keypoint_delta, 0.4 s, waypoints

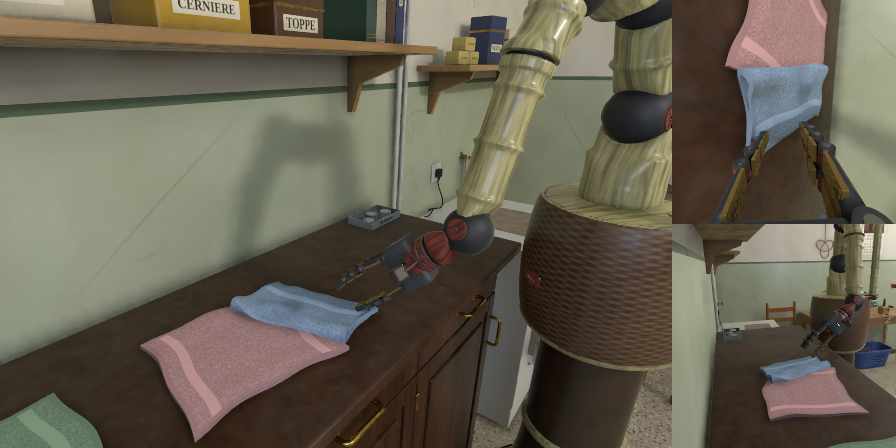R 39 436 740, -65 65 39, -55 -76 34, 50. Camera 493, 0 36 93, 100 1 0

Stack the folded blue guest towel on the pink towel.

R462508494497503489487496483
